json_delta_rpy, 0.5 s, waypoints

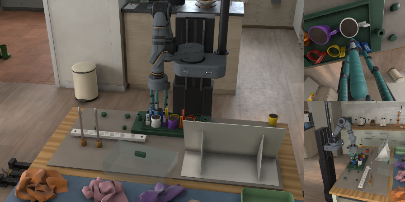R 413 -140 84, 0 0 -100, 51 -86 0, 59. Base. Camera 2207 186 1141, -86 -17 -48, -19 98 -2

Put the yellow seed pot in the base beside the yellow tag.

{"arm": {"position": {"x": -7.9, "y": 62.5, "z": 53.6}, "grip": 0.52}, "base": {"forward": 0.0, "left": -0.1, "turn_left": 0.0}}
